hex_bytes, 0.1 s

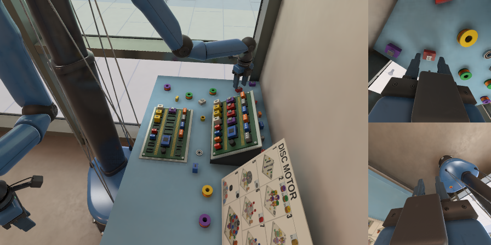R -453 646 243, 0 100 0, -71 0 70, 30. L 297 717 986, 0 100 -1, -88 0 -48, 46. Base. Camera 761, 0 72 70, 100 0 0

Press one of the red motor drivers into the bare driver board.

800800800800800800AE380280182C80C7E780082B800800800
